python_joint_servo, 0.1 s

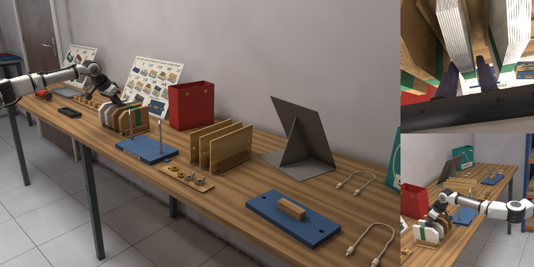R joints -46 90 83 67 -84 -64 -6, 976 108 108, 51 -15 -85, 27 96 0, 29. Torso joints 556. Base. Camera -130 -950 550, 81 46 -37, 49 -87 -1
arm.servo_j([-0.807, 1.568, 1.451, 1.175, -1.469, -1.121, -0.106])
arm.gripper.move(0.029)
torso.move(0.556)
base.move(0.000, 0.000, 0.000)

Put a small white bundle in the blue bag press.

arm.gripper.move(0.000)
